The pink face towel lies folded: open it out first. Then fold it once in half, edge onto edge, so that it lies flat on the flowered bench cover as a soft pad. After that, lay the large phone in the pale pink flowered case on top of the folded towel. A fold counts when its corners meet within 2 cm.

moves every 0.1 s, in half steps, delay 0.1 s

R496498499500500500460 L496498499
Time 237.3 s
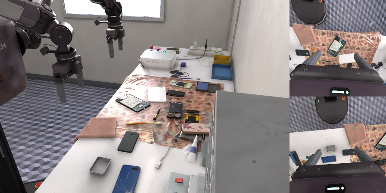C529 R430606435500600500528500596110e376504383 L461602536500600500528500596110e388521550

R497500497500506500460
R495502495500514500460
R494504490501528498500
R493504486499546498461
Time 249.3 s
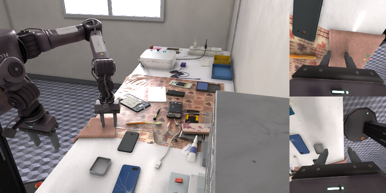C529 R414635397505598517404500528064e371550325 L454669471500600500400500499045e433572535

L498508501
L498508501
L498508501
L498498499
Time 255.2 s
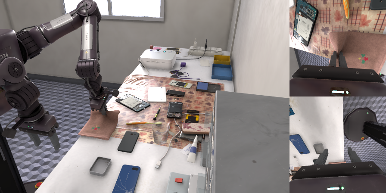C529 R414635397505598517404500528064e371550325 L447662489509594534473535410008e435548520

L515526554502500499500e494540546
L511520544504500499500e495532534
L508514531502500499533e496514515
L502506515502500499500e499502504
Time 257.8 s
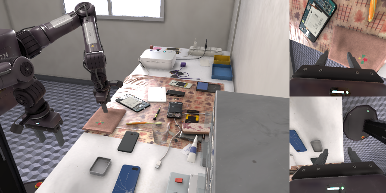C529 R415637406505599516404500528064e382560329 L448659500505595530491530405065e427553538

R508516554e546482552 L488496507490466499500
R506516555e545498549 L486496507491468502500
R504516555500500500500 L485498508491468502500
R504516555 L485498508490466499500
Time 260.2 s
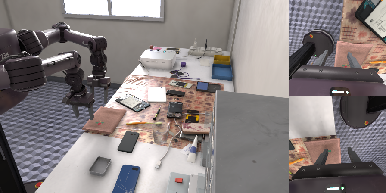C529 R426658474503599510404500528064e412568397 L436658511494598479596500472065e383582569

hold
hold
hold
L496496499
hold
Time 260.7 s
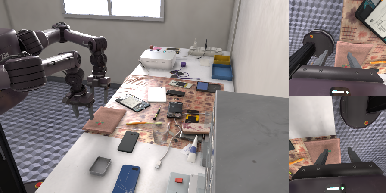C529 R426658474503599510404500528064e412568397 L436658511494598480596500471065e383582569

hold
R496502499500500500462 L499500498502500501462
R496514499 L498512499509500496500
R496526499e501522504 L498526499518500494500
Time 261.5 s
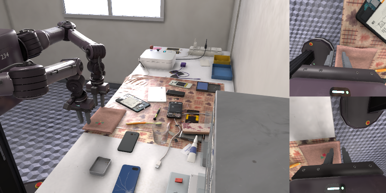C529 R425666474503599510404500529026e412575398 L436667511499600498596500471027e391579567

R496516499500500500500e498524499 L496516499502500499500
R496514499e499524502 L498514499
R498506499e499514504 L498506499
R498502499 L498500499
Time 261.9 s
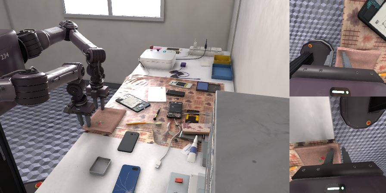C529 R425670474503599510404500529026e412580398 L436670511500600499596500471027e393579566

hold
hold
R498496499 L498498499
R498494499500500500474 L498494499500500500474
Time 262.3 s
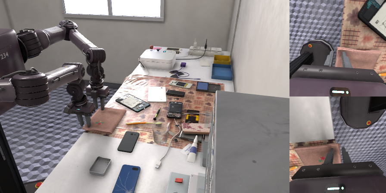C529 R425670474503599510404500529026e412581398 L436670511500600499596500471027e393578566

hold
hold
R499498498
hold
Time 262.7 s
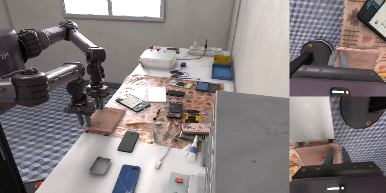C529 R425670474503599510404500529022e412581398 L436670511500600499596500471006e393578566

hold
hold
hold
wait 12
Le507496498
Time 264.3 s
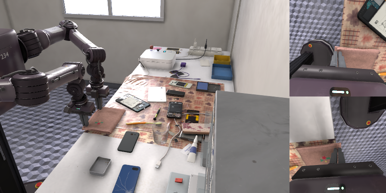C529 R425669474503599510404500529002e412581398 L436670511500600499596500471003e393578566

hold
Le507496498
Le505498497
Le505498497
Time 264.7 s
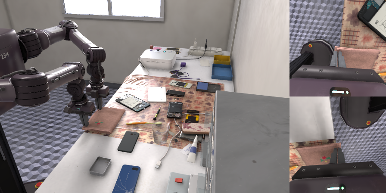C529 R425669474503599510404500529002e412581398 L436670511500600499596500471003e393578566

Le505498497
Le502500499
Le505498497
Le505496497
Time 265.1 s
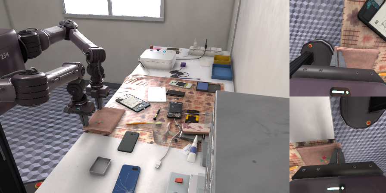C529 R425669474503599510404500529002e412581398 L436670511500600499596500471003e393578566

Le504498499
Le502500499
Le504500499
Le504500499
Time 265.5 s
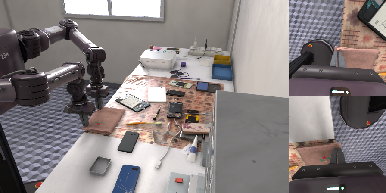C529 R425669474503599510404500529002e412581398 L436670511500600499596500471003e393577566

Le504500499
Le504500499
Le504500499
Le504500499
Le504500499
R498498499 Le504500499
R501486498 L501486498e502500501
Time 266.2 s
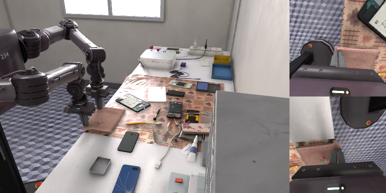C529 R425669474503599510404500529002e412581398 L436670511500600499596500471003e393577566

R505468495502500499500 L505468497e502498501
R516446494505500497500e502456486 L514446495e507498498
R527430491507500498500e501442482 L525430490e516500494
R541426486509500498500 L541426486
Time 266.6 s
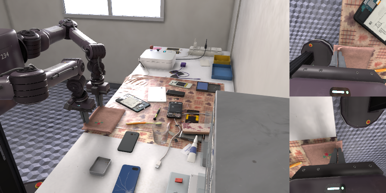C529 R427663474504599512404500529002e412576395 L438663511500600499596500471003e393577566

R555430482513500497500 L554432483
R566444478516500494500 L566444478
R573458476519500493500e497508449 L579452476
R579468476520500493500e495520451 L598454475504498499500
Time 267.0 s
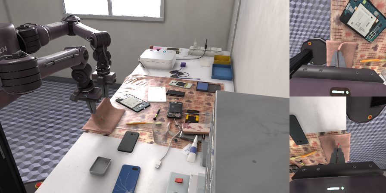C529 R439648470506598521404500529002e412565387 L447650507500600498595500470003e401570563

R582476472520500493500e495512457 L612450476
R584486471520500493500e497512464 L600470473e571476443
R584502473522500494500e498520475 L584502471
R581518474520500493500e500534477 L580522474
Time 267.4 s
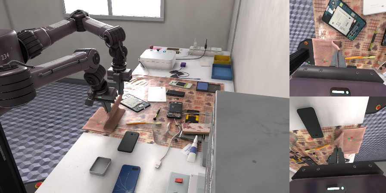C529 R458643464511593536404500529002e412569377 L469643502499600500596501471003e417564552

R577528475520500493500e504548486 L580530474
R571542475518500494500 L573542476e555532442
R561552479516502494500 L561552479
R543552485512502495500 L543556487
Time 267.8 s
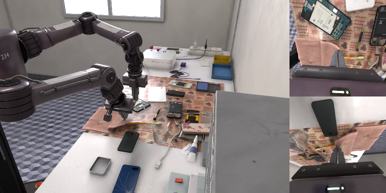C529 R476649459514586549404499529002e411577373 L487650496499600500596501471003e429566539

R528546489507500496500 L530546489
R516542494505500497500 L516542494
R510540494 L511540497
R507536496502500499500 L509536496
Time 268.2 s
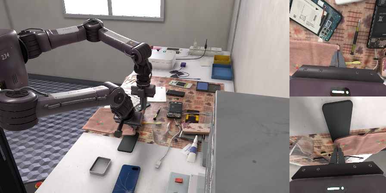C529 R484661456517582555404500529002e411585376 L495661493499600500596500471003e435571532

R505532495502500499528 L507532496500500500528
R501520496 L502518499e508522486
Le503530497
hold
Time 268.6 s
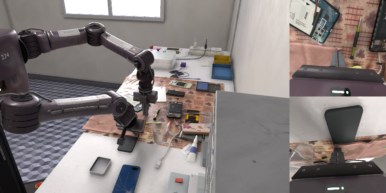C529 R486667456517581557404500529002e411589378 L497668493499600500596501471003e437575529

L496500499
hold
hold
hold
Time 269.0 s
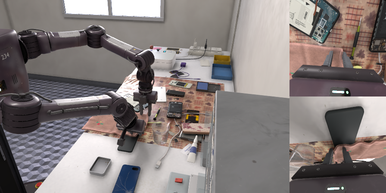C529 R486668456517581556404500529030e411589378 L497669493499600500596500471031e436577529

hold
hold
L498498499
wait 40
R498488499 L496488499
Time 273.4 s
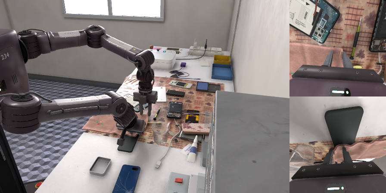C529 R486668456517581556404500529030e411589378 L497668493499600500596500471031e436577529

R499476498500500500534 L499476498500500500534
R503466495 L505464497
R510462494 L512458495
R512466495 L512462495
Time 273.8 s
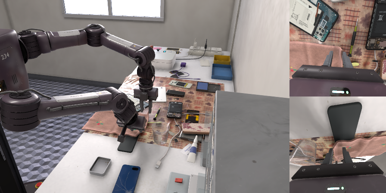C529 R487662455517581556404500529030e411587378 L498663493499600499596500471038e436576529

R509476496 L510472494
R503486497 L503484497
hold
hold
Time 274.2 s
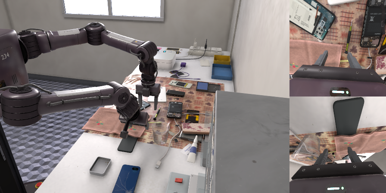C529 R489658455517581556404500529064e412584380 L500658492499600499596501471065e437574527

hold
hold
hold
L497498497
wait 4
Re500488506
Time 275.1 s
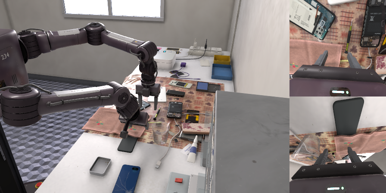C529 R489658455517581556404500529064e412584379 L500658492499600499596501471065e437574527

R494498498500500500462 L498498499500500500461
R495504497494502500500 L498506499500502500500
R494514498486502505500 L497520497e506500485
R494522500480502507500 L499530498501504498500e507498483
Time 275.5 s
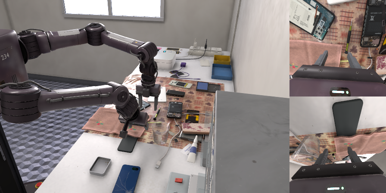C529 R489659455517583553405500530064e412582380 L500660492499600499595501470064e437574527

R494526498473504507500 L500532500501504498500e508498486
R494522498480504505500 L498528499e508500486
R494516498489502501500 L496522499500502500500e507506483
R493516496 L497516497
